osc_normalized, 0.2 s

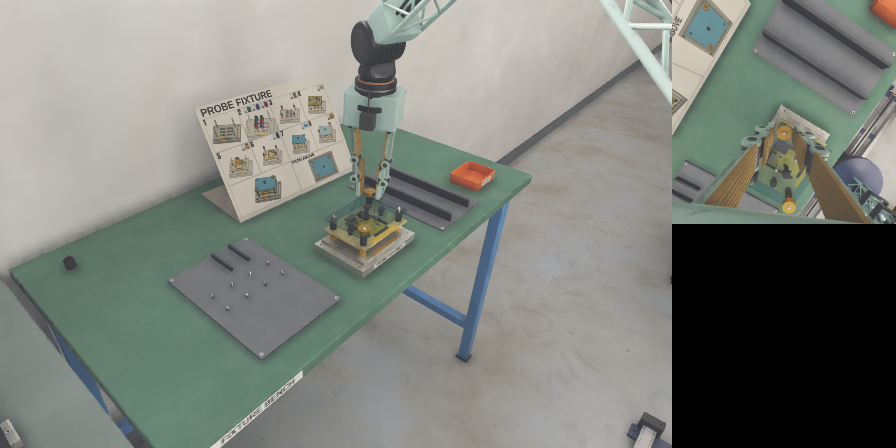R 898 -262 119, 0 0 -100, -91 -40 0, 35. Base. Camera 277 534 710, 55 -60 -57, -73 -68 1

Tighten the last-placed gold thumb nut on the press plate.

[-0.001, 0.000, 0.004, 0.000, 0.000, 0.307, 0.60, 0.000, 0.000, 0.000]
